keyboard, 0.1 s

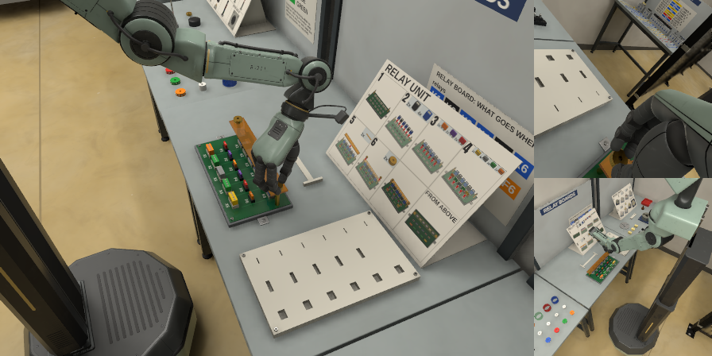R 23 695 682, 1 100 0, -72 0 -70, 14, tips 15 39 147, 31 71 149, 8 74 150, -14 50 68. Base. Camera 784, 0 71 71, 100 1 0

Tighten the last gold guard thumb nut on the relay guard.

> e4 x14
